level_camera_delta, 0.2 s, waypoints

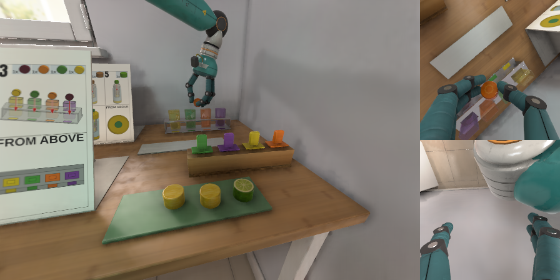R 218 -214 -315, 22 97 5, -21 -1 98, 126, tips 0 -75 146, 12 74 147, -12 74 147. L -49 78 533, -30 96 -2, -83 -25 49, 22, tips 0 20 145, 12 -15 146, -12 -22 147. Base. Head 52 24. Camera 217, 0 41 91, 100 0 0

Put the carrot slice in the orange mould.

R500500500i500500500m500500500 L523494556541470483484t500497499i500500500m500505499 B500500500
